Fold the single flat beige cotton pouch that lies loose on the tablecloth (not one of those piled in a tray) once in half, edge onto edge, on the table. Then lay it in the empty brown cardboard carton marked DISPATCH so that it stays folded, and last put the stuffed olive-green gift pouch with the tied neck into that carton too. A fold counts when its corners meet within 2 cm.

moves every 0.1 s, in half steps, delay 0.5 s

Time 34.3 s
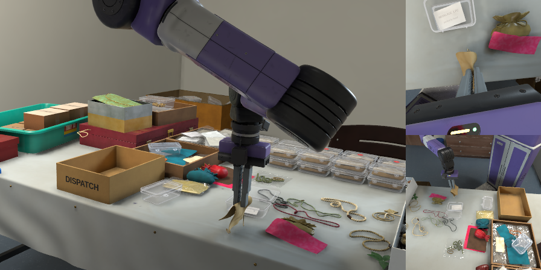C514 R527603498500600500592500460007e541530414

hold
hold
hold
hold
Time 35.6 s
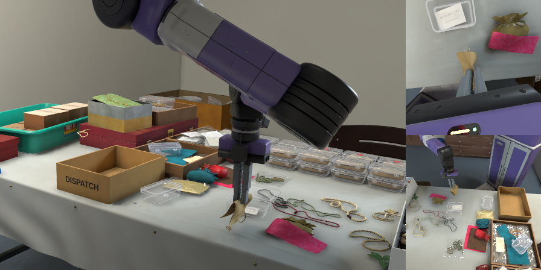C514 R526598498500600500592500461007e542527414

R428470571500464500500e549470639
R426470570502464501500e526490639
R422472569502462501500e517478644
R421476566500462500500e511460650
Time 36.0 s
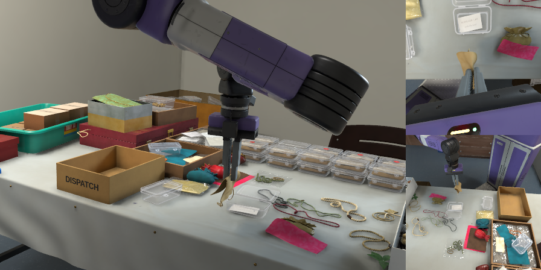C514 R517588508500600500597500477007e551526431

R420480563500464500500e494474643
R416484562501464503500e477490633
R417486560501464503500e464494626
R416488557502464501500e456496620
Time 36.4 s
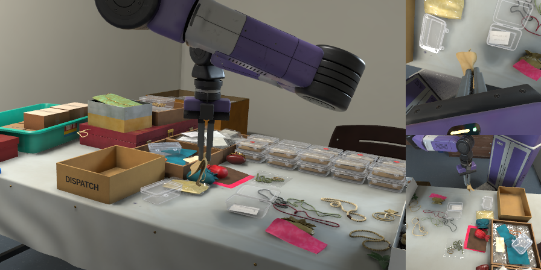C514 R500582524500600500600500505007e559520463

R415490553500462500500e447496615
R413492552500462500500
R411496552502464501500
R408500548501464503500
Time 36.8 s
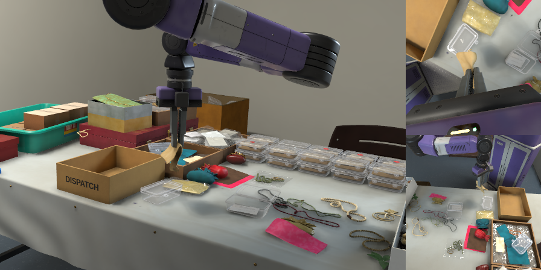C514 R482578538500600499594500533006e555516494

R408504544501464503500
R409506542502464501500
R411510541502464501500
R424520535499466504500
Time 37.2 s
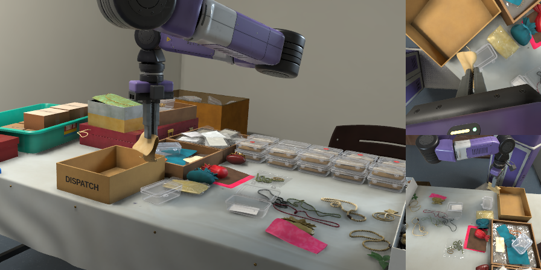C514 R463577550501600499581500558006e541514519

R440532528495470507500
R459548518485482511500
R474560511475496516500
R489566506471500519500e493560480
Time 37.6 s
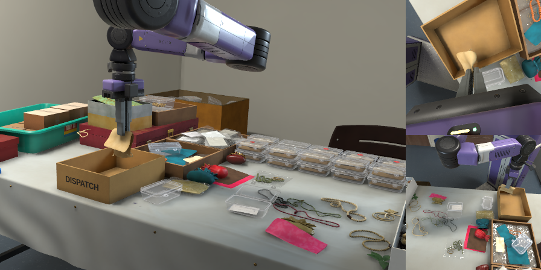C514 R443579560501600499562500579006e524514537

R499564502471500519500
R502552501476502517500
R504538501483502511500
R507534505492500505500
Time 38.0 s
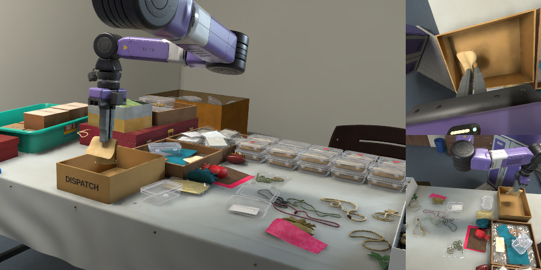C514 R432590565494599487550515586006e515520540

R507536509
R508536514
R509534516
R512530518
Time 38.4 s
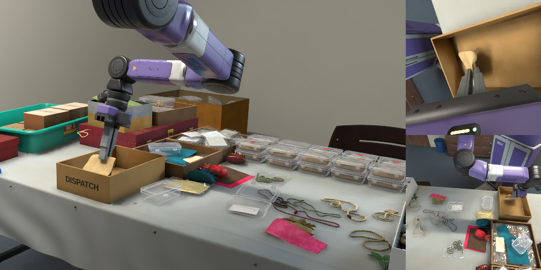C514 R433602566482593469547536580006e513530537

R512524518
R511520517
R509516516500500500512
R504508506
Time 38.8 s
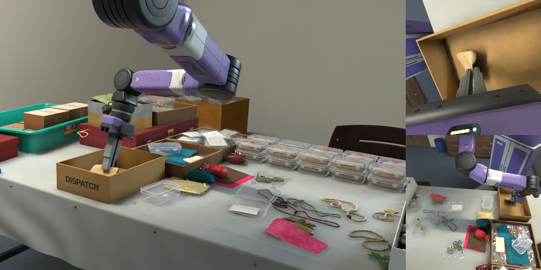C514 R434611569481593467547538580006e511533537

R499500497502500501528
R499494497
R504490501
R507476509
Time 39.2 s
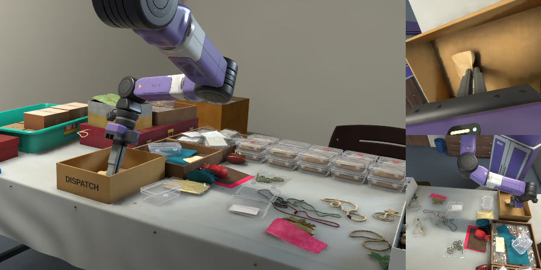C514 R437616573481593467546538580006e509534537

R508460512501500498500
R502442505506500496500
R497432497511500494500
R497440490520500488500e523470502
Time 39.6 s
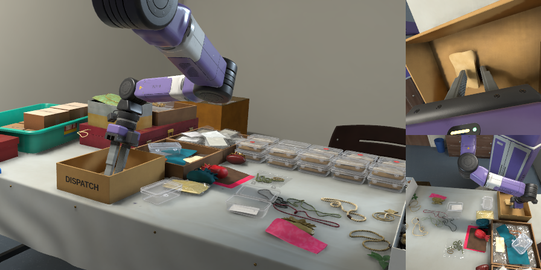C514 R437616573481593468546537580034e509534537

R495452490528500483500
R494456489530500484500
R494458489527500485500
R495466490520500486500
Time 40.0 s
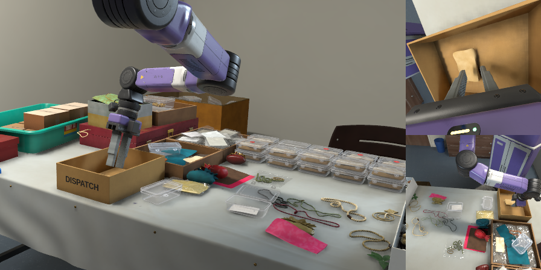C514 R438605575484595472547532582034e513528538

R497474492514500491500
hold
R499494497
R499498497500500500500
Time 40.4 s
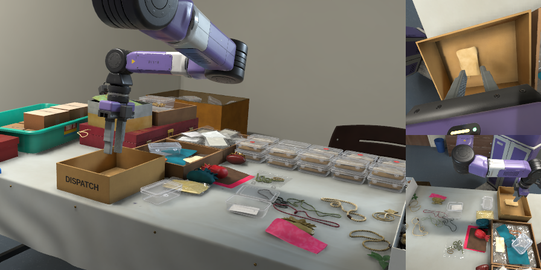C514 R437595573496600493550508586034e516521540

hold
R503498497500500500512
R520494488500506500500
R539492477500514500535
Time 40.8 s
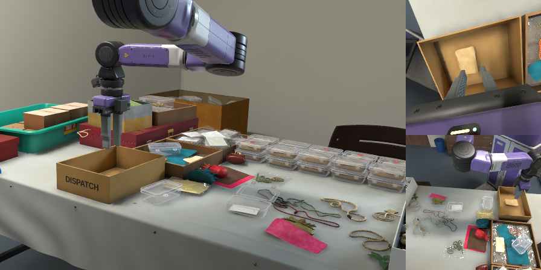C514 R436592572500600500550500586034e515518541

R560492467500522500500
R576490459500528500528
R585488453500532500500
R590490451498534499520
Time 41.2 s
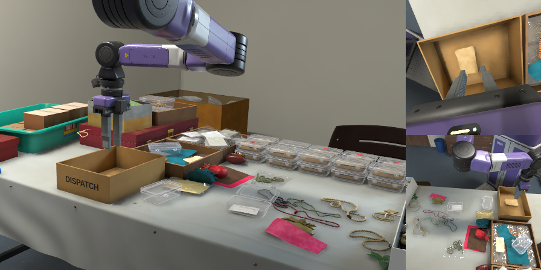C514 R438592571500600500552500585046e517518540

R592492452498534499500
R590492451498534499500e566506412
R590494451498534499500
R590496451501532498500
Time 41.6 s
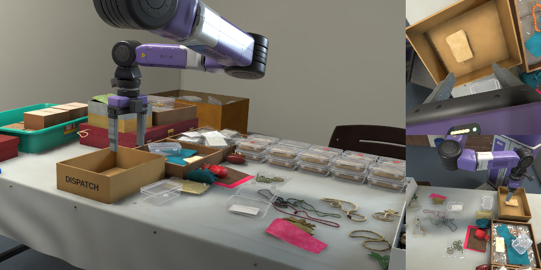C514 R454590563500600501568500573095e532518528

R590498451501532498500
R590502451498534499500
R589504453498534499500
R589504453498532499500
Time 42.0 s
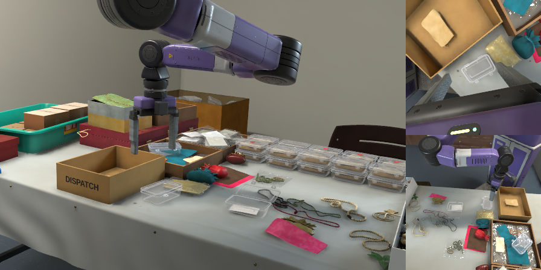C514 R474589552499600500585501552110e547519508

R590504451498532499500
R592506452501534498500
R589510453501534498500
R589512453500532500500e496500400
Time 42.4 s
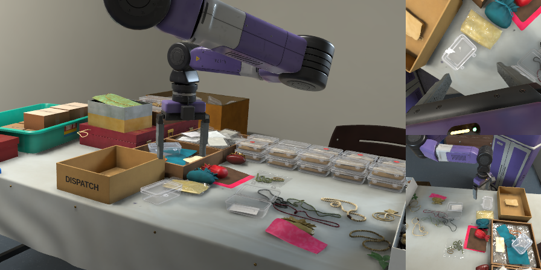C514 R494590542500600500596500529110e557518484

R589514453500532500500
R589514453500534500500
R589516453498534499500
R588518455499532497500
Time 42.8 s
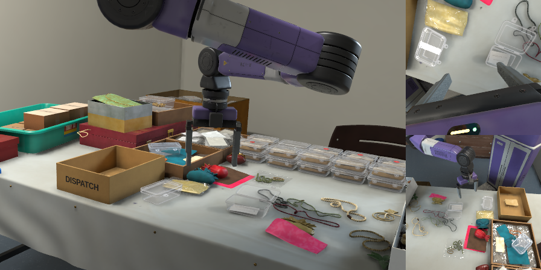C514 R515592531500600500600500504110e560516460

R586520456501532498500
R581520456500532500500
R568520462500530500500
R554520472499524497500
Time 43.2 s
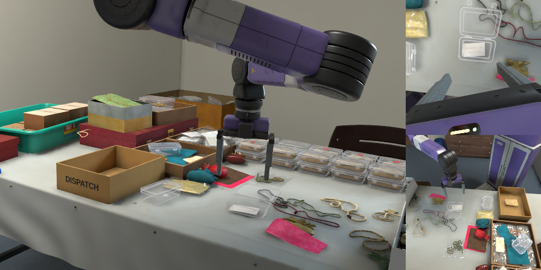C514 R535595521499600500598501478110e558515440

R545526477499514497500
R541534477
R532536483
R521530491
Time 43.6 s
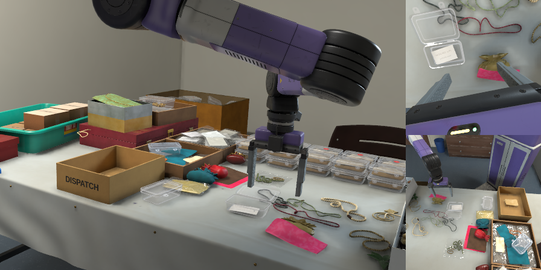C514 R552600512499600500589501455110e554516428

R508516495
hold
R500498500
hold
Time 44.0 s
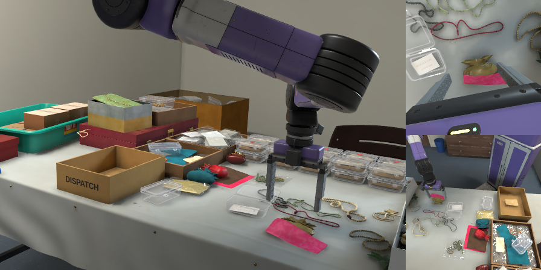C514 R562608507500600499586500450110e552518426

R498500499
R495514496502502501500
R493528491502504501500
R495534492
R498532495e488526498
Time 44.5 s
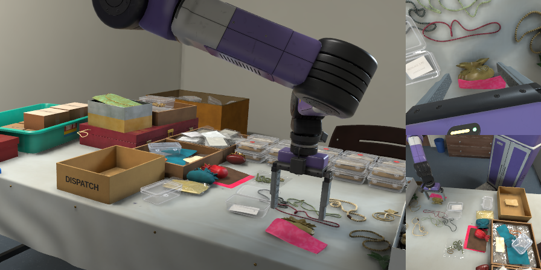C514 R563610506500600499586500450110e552519426

R493522491e488520493
R488512487500500500474e490508487
R492504488
R498502495
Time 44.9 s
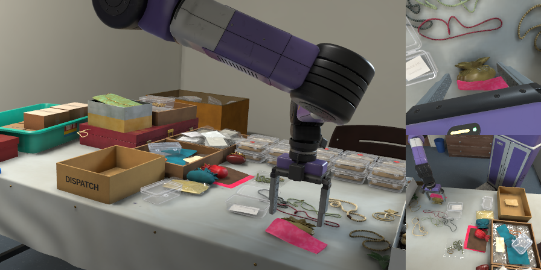C514 R562616505500600500586500448110e550522425

hold
R500502500
hold
hold
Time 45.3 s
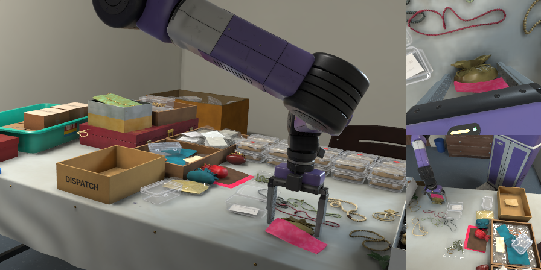C514 R561620503500600500586501448101e548525423

hold
R506494513
R514486525500500500496
R514476525
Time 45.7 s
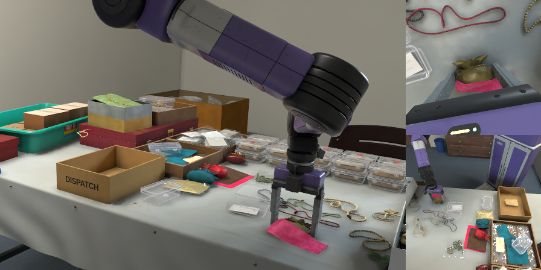C514 R561620503500600500586500448088e548525423

R512466520
R506452511
R500442504
R500446500
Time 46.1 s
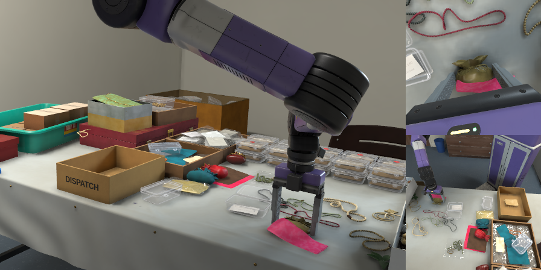C514 R562619505500600500586500448087e549525425

R500458500
R497476501
hold
hold
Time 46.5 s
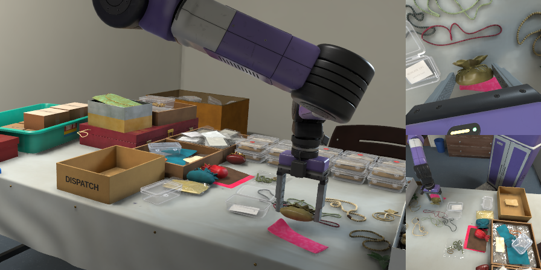C514 R564609508500600500585500448087e552520426

hold
R483492511
R463484524
R445478537
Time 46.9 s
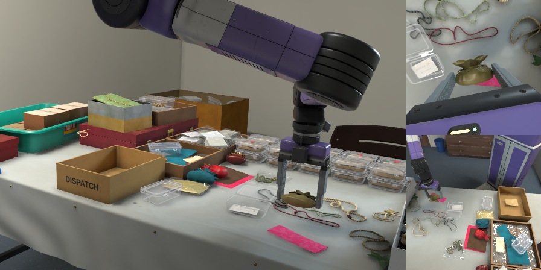C514 R564604508500600500586500448087e553517426

R431474546
R422470551
R418470552500498500500
R417472554e512516563
R416474556
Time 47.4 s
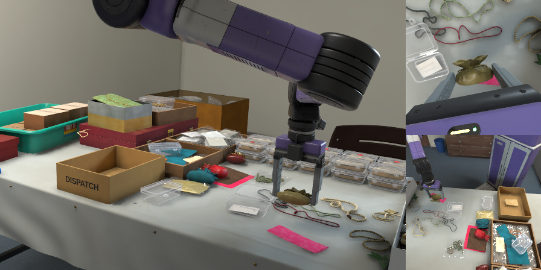C514 R559602512500600500585500448087e554517429

R416474556
R417476554
R416480556
R416482556
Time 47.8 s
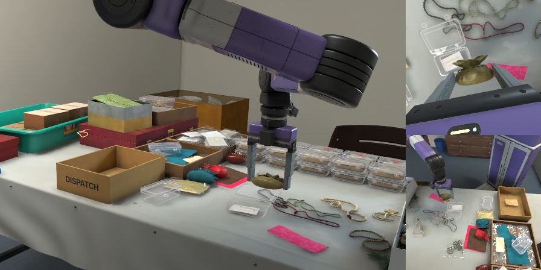C514 R541596523500600500586500449087e557519442

R414484555
R414486555
R414488555
R414490555
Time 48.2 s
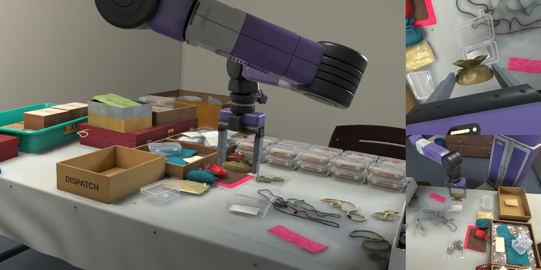C514 R523591536500600500586500449087e559521461

R416492556
R416494556502498501500
R414496555
R414498555e445512588
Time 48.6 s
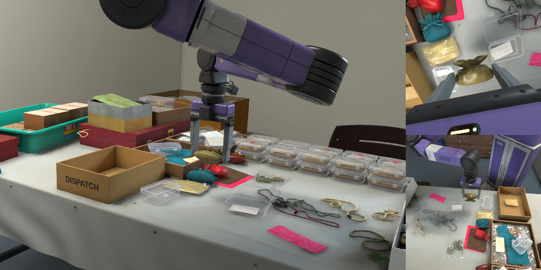C514 R504588548500600500586500449087e555524484

R414500555
R414502555
R416504556
R417508554
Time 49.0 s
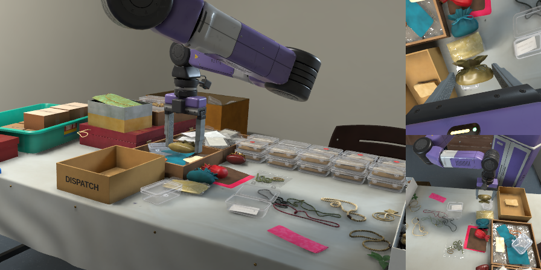C514 R485587561500600500586500449087e546525506

R420518551
R429530545
R446548535
R465564523
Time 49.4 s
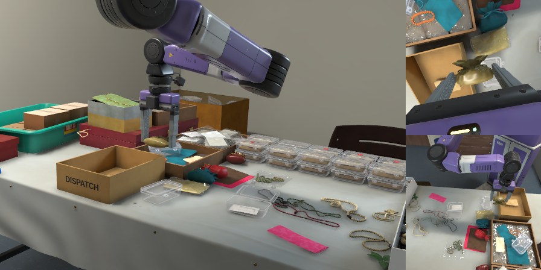C514 R466588573500600500586500449087e532527524

R480572512
R490568505
R496556500
R498544499
